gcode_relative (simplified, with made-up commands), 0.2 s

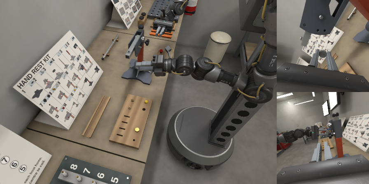R 468 -10 226, 1 100 0, 100 -1 1, 10. L 491 255 203, 97 13 -22, -18 -27 -95, 24. Base. Camera 295 856 771, 20 -61 -77, -95 -33 1

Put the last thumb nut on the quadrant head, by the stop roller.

T1 G91 G1 X0.0 Y0.0 Z0.0 A0.0 B0.0 C0.0 S9.8
T2 G91 G1 X-6.3 Y-21.4 Z15.0 A-4.5 B-4.8 C-1.7 S20.6
